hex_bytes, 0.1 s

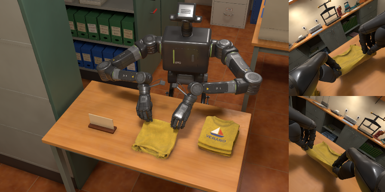R -25 1164 1213, 17 97 -17, -23 -12 -97, 0, tips 16 38 124, 22 50 126, 5 50 126, -11 43 119, -28 49 109. L 99 1164 1161, -24 97 0, 50 12 86, 0, tips 17 -39 124, 22 -54 127, 4 -53 124, -13 -47 122, -27 -49 109. Base. Camera 1260, -3 64 77, 100 5 0

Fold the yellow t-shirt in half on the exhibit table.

8058097F380A7FA801FFF8008008008008008008008008008008008008008008008037F87EE7F77F67FEFFF800800800800800800800800800800800800800800800800800800
